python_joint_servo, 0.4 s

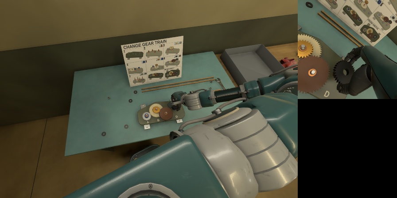R joints 9 84 -67 125 4 -48 97, 302 -313 942, -12 3 -99, 96 -23 -12, 60, tips 15 9 124, 24 84 125, 6 84 125, -10 42 56, -22 42 50. Torso joints 915. Base. Camera 108 -33 1615, 40 -19 -90, -43 -90 0
arm.servo_j([0.164, 1.458, -1.167, 2.183, 0.066, -0.837, 1.685])
arm.gripper.move(0.060)
arm.move_thumb(0.015, 0.009, 0.124)
arm.move_index(0.024, 0.084, 0.125)
arm.move_middle(0.006, 0.084, 0.125)
arm.move_ring(-0.010, 0.042, 0.056)
arm.move_little(-0.022, 0.042, 0.050)
torso.move(0.915)
base.move(0.000, 0.000, 0.000)

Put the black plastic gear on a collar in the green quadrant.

arm.servo_j([0.146, 1.436, -1.175, 2.133, 0.009, -0.776, 1.697])
arm.gripper.move(0.045)
arm.move_thumb(0.017, 0.032, 0.121)
arm.move_index(0.023, 0.072, 0.124)
arm.move_middle(0.006, 0.074, 0.123)
arm.move_ring(-0.010, 0.042, 0.057)
arm.move_little(-0.021, 0.041, 0.051)
